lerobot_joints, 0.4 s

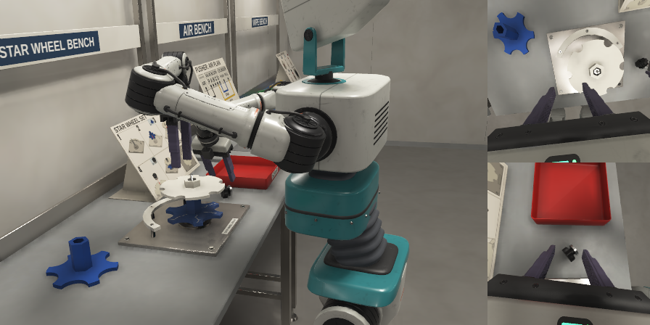R joints 84 34 -94 87 -111 104 -39, 513 -287 82, 1 -45 -89, -100 -3 0, 66. L joints 110 17 -94 87 -71 93 -101, 455 40 247, 0 1 -100, 17 -99 -1, 66. Torso joints 377. Base. Camera -247 1072 629, 42 -85 -31, -90 -44 -3
{"right_j1.pos": 84.2, "right_j2.pos": 33.9, "right_j3.pos": -93.9, "right_j4.pos": 86.6, "right_j5.pos": -110.9, "right_j6.pos": 103.8, "right_j7.pos": -39.3, "right_grip.pos": 52, "left_j1.pos": 110.3, "left_j2.pos": 16.8, "left_j3.pos": -94.4, "left_j4.pos": 86.7, "left_j5.pos": -70.6, "left_j6.pos": 93.3, "left_j7.pos": -100.9, "left_grip.pos": 51, "t1.pos": 377.0, "forward.pos": 0.0, "left.pos": 0.0, "turn_left.pos": 0.0}

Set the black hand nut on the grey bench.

{"right_j1.pos": 89.2, "right_j2.pos": 17.7, "right_j3.pos": -104.6, "right_j4.pos": 58.0, "right_j5.pos": -96.2, "right_j6.pos": 105.9, "right_j7.pos": -25.9, "right_grip.pos": 52, "left_j1.pos": 110.2, "left_j2.pos": 16.9, "left_j3.pos": -94.5, "left_j4.pos": 86.9, "left_j5.pos": -70.7, "left_j6.pos": 93.1, "left_j7.pos": -100.8, "left_grip.pos": 51, "t1.pos": 378.7, "forward.pos": 0.0, "left.pos": -0.1, "turn_left.pos": 0.0}
